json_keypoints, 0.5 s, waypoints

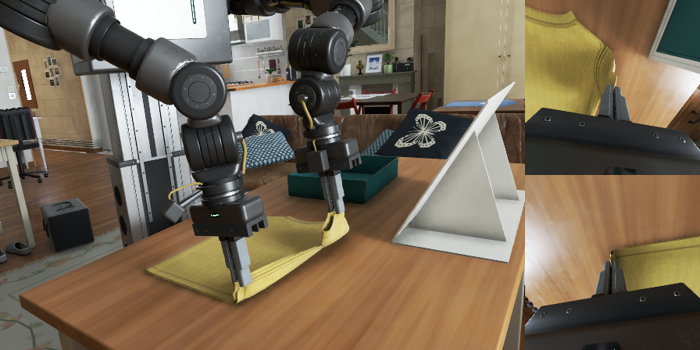R 572 -115 39, 15 5 -99, -94 -31 -16, 2. L 540 120 82, 15 4 -99, 94 31 16, 2. Base. Camera 1067 -394 338, -80 54 -24, 57 81 -8
{"right": {"points": [553.5, -120.8, 157.6, 582.3, -111.9, 40.9, 561.2, -118.9, 37.4]}, "left": {"points": [522.0, 114.8, 200.8, 550.6, 123.6, 84.0, 529.6, 116.7, 80.5]}, "base": [0.0, 0.0, 0.000]}

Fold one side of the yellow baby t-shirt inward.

{"right": {"points": [523.7, -131.3, 165.3, 562.8, -118.3, 52.2, 544.5, -124.4, 46.9]}, "left": {"points": [454.1, 91.6, 221.3, 491.8, 104.3, 107.6, 473.4, 98.3, 102.6]}, "base": [-0.1, 0.1, 0.000]}
